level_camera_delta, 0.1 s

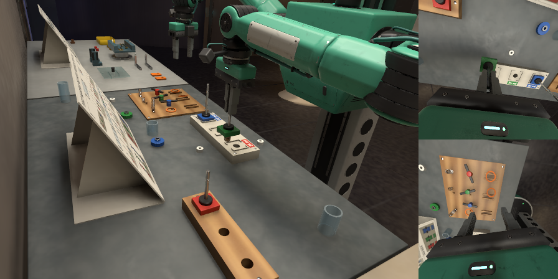R -85 267 1180, 0 100 0, 71 0 70, 60. L 76 287 703, 0 100 0, -47 0 88, 7. Base. Camera 453, 3 48 88, 100 -7 0

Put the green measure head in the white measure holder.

R500500500 L496503567501500500493 B500500500
